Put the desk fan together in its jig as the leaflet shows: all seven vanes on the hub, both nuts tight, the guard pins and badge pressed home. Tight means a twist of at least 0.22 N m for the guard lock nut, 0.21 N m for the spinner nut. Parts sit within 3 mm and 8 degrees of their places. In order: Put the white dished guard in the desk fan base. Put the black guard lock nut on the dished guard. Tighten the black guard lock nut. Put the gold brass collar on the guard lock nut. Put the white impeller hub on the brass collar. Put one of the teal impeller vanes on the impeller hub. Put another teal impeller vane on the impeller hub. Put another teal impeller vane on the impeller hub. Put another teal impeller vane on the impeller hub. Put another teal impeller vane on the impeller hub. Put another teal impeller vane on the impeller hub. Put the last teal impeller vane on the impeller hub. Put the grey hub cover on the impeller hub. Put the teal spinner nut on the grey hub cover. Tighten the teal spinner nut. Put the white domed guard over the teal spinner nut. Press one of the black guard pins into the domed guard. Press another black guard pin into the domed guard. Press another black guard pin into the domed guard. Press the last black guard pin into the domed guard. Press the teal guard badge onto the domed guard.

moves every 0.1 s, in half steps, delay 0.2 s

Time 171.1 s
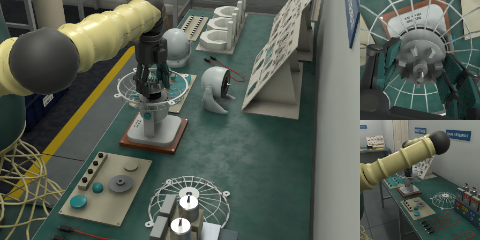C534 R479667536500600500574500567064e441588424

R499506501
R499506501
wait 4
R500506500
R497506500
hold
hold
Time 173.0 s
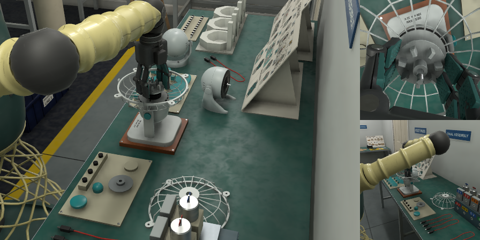C534 R479667536500600500574500567064e441588424

R502506496
R499506496
R499506496
R497506494
R496506496
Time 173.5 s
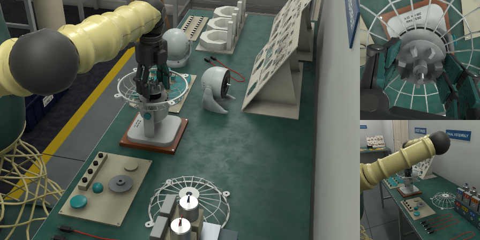C534 R479667536500600500574500567064e441588424

R494506497
hold
R494506500
hold
R499506501
R501506501
R503506503
R506506503
hold
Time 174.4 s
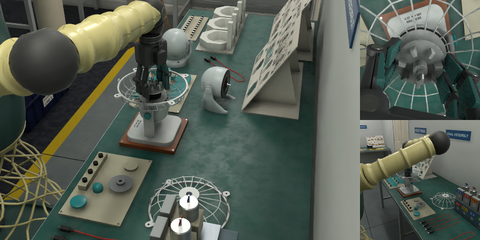C534 R479667536500600500574500567064e441588424

R503506500
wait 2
R504506504
hold
R507506505
R508506506
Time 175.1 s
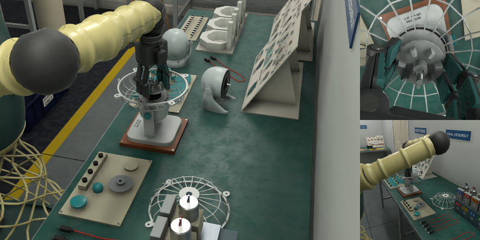C534 R479667536500600500574500567064e442588424

R501500501500500500500
hold
hold
hold
hold
